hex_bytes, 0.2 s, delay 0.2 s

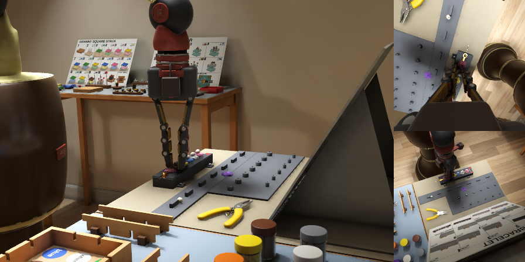R -48 240 887, 0 100 1, -100 0 6, 13. Camera 287, 0 21 98, 100 2 0

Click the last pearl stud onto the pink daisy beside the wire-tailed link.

8047F77C5800800800E2A
